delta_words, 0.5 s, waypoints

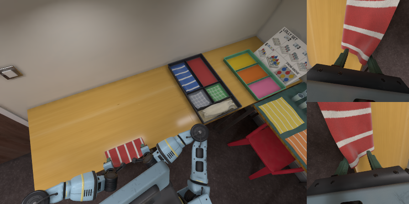R -19 1097 210, -23 83 51, -34 -55 76, 53. L -230 1095 119, -23 83 51, 33 56 -76, 55. Base. Camera 1943, 4 89 46, 100 -4 0

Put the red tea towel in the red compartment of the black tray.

R right 1 up 5 near 3 tipaway 0 close 7 L right 2 up 4 near 3 close 9
